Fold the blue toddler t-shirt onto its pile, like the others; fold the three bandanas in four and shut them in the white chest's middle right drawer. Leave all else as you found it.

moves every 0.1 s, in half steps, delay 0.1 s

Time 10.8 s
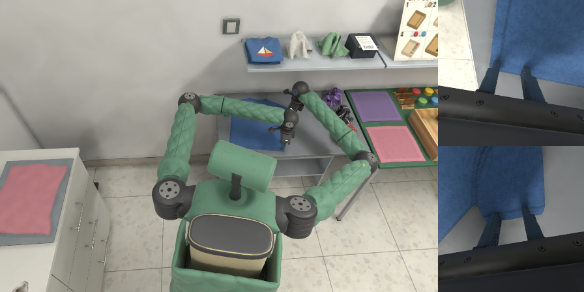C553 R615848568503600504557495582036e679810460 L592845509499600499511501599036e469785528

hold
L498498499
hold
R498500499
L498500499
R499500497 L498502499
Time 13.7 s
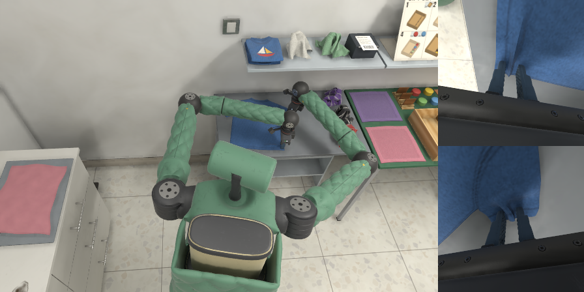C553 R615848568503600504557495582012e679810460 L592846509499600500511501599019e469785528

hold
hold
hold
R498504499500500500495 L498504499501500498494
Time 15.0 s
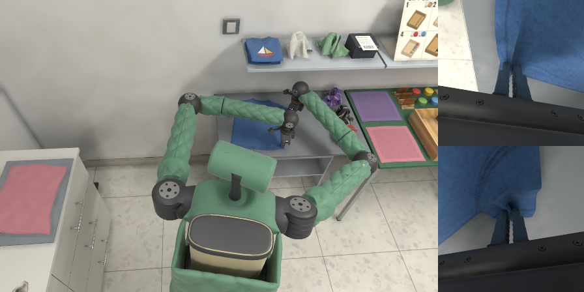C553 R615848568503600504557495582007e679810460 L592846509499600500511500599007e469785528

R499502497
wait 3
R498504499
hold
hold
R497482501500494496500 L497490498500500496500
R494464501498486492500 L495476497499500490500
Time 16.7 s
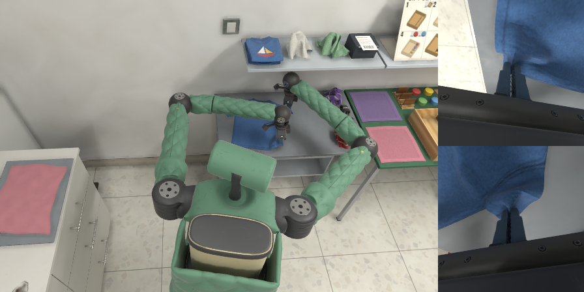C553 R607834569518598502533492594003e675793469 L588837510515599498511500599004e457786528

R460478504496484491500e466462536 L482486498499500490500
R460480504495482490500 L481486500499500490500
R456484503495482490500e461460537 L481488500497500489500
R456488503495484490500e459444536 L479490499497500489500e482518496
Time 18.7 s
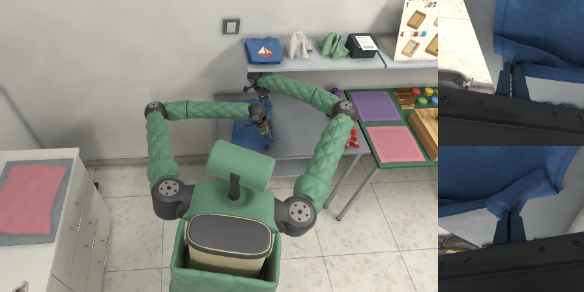C553 R576829573544590500491504600003e645758491 L574833511547588494512500599004e427797524

R466512505492484490500e444502529 L485506498498500487500
R468516502492484490500e440496529 L487510499498500487500
R473518502490486489500e438486525 L488510500498500487500
R476518501489486491500e439496526 L488510500498500487500
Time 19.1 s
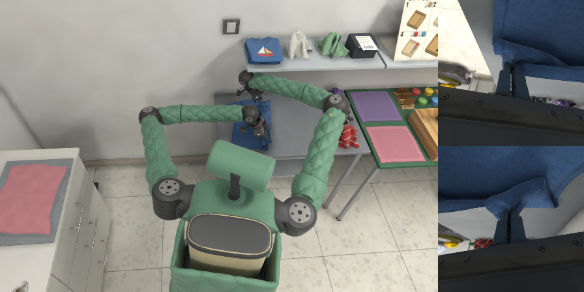C553 R570832574551586499481512597003e635753495 L571835511555583493512501599004e420803521

R480524502489486491500 L491512499498500487500
R486528501491486492500 L494516499500500488500
R490534501492486490500 L497522498500500488500
R494534501490486489500 L499522497498500487500
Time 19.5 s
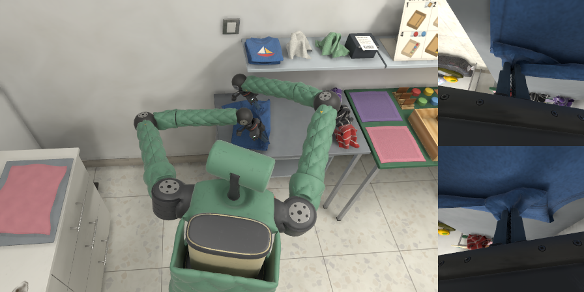C553 R566838575557582498472522594003e626752499 L569839512562578492512500599004e413809518

R497520498 L499512497
R499506497
hold
hold
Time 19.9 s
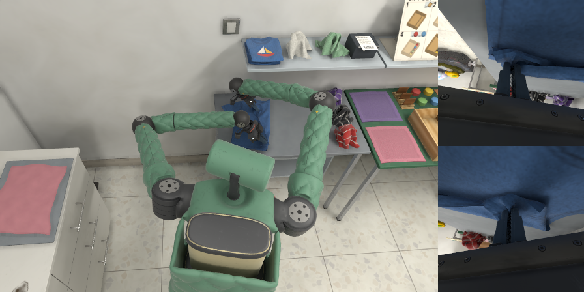C553 R565842575560580498469526591003e622754501 L568842512566575492512500599004e410814515

hold
hold
R503498499 L504500498
hold
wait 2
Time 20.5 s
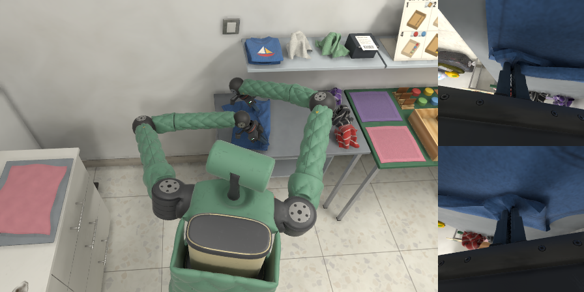C553 R565843575560580498469526591003e622754501 L569842512566575492512501599004e411814516

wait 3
R501498498500500500514 L501498498500500500514
R501498498500500500508 L501498498500500500507
hold
hold
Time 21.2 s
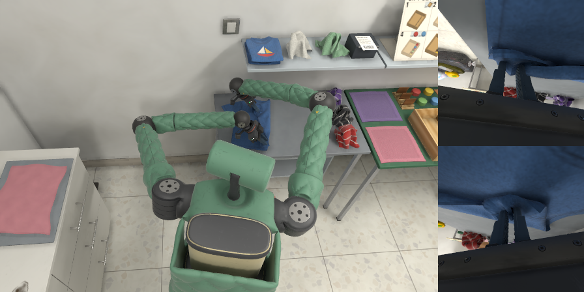C553 R565843576560580498469526591018e622755501 L569842512566575492512501599012e411814515

hold
R502496497
R502496497500500500511 L501496498500500500512
R501496498
R501494498500500500519 L501496498500500500518
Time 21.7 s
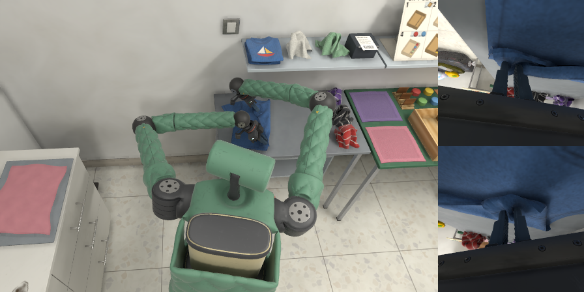C553 R565843575560580498469526591012e622754501 L569842512566575492512501599014e411814515

R494492499 L497494498
R487490499500500500505 L488488500502500501504
R477484500 L478482501
R471478501 L468478502
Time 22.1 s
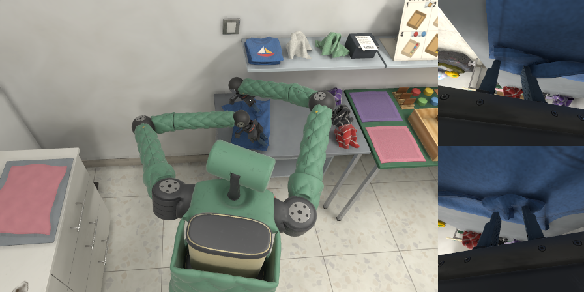C553 R564842576560580497469527591036e621754501 L567841512566575492512500599036e410814515

R471478501 L468476502
R476480497 L473476502
R481478493e470490507 L476472501500500500500
R483476490e468472502 L477468502
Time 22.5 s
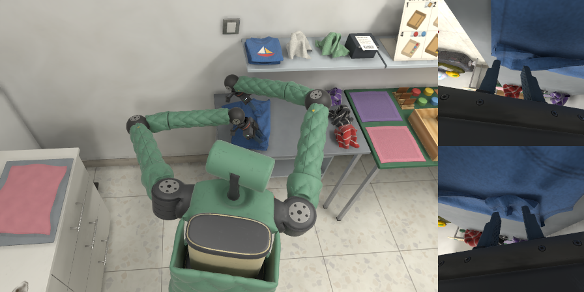C553 R558838576560580497469527591036e616753503 L561837513566575492512500599036e403811513

R485474486e473476502 L479464499
R486476484e483488501 L482464498
R493482489 L488474500
hold
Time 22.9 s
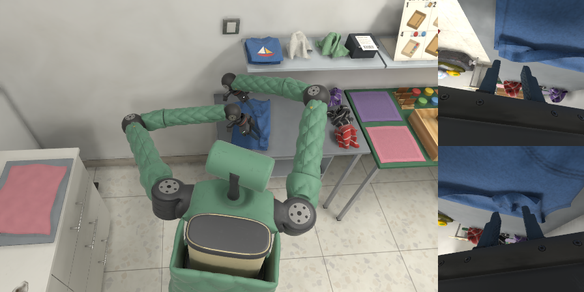C553 R554833574560580498469526591036e613745502 L556830513566575492512500599036e399807512

hold
R512498496500498504500 L496498500497498505500
R523496493496496510500 L487496499492494509505
R535494489496496514500 L478494501488490516500
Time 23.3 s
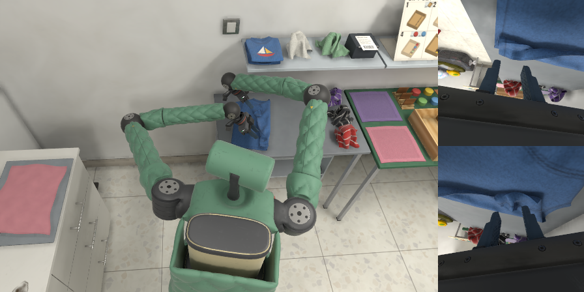C553 R554832573559581498468526591036e614745501 L555829514565576492511501599036e399806512

R542494486494494517500 L473494502485488521500
R545496483493494519500 L474494505485488521497e503472507
R544496482493494519500 L471496508484486523500
R540496480493494519500 L473496509484486523500
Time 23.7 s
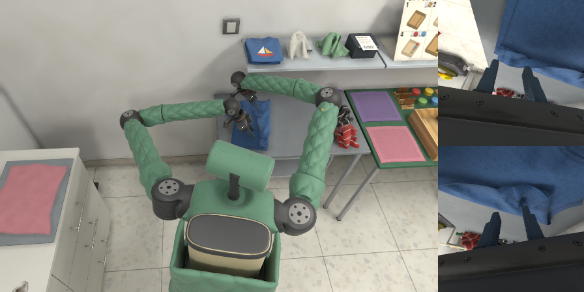C553 R563832571549587496461526588036e627745497 L549827514555583489502513599041e398800513

R541496479495494520500 L475496510484486523500
R538498476495494520500 L478496510484488523500
R536496475493494519500 L479496511484488523500
R532496475493494519500 L481496512484486523500
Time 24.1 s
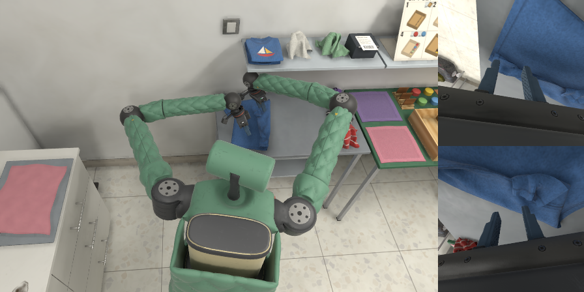C553 R571832566536593494453523585036e642747490 L544826517542589483488524596038e399795515

R532496475494494517500 L482498510484486523503
R528496473493494519500 L485496512484488523500
R527494475493494519500 L487496513482488522504
R526496474493494519500 L490496513485486521500
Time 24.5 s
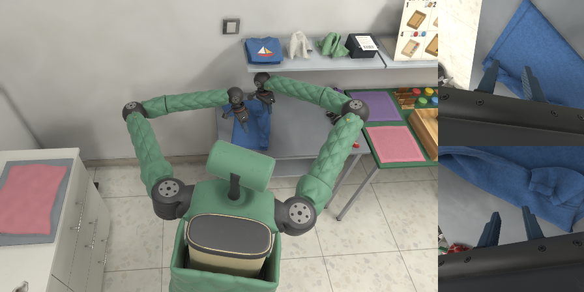C553 R578831561523597491446520582036e654750483 L541825520529592475474533591041e403790517

R523496474496494518500e539520475 L492496514485486521500
R521496473500490519500e537518474 L498498515492484516500
R520496472505486519500 L500500519500482512500e516486508
R518494471512484519500 L501498524507480507505
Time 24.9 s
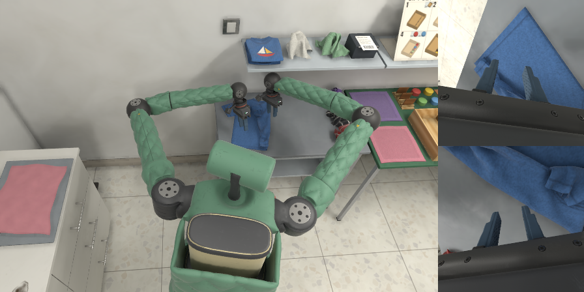C553 R583831556510599490439514578036e665753476 L541824524518593468459537583042e408787519

R517494468516484519500 L504498528513478506503
R517496466516482519500 L503502533514476504500
R515498465515482518503 L504502535514478504500
R514496462516482519500 L504504540514478504500
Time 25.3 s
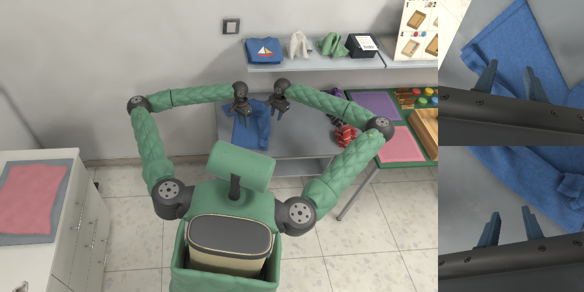C553 R587831549496600500428497570036e677757464 L543825530518596478444529578045e409784520

R512494461516482519500 L504504543514478504500
R511494460516482519495 L503504544514476504500
R504494463515484518500 L504502540512478503505
R500496477 L501500524509488501500e511492505
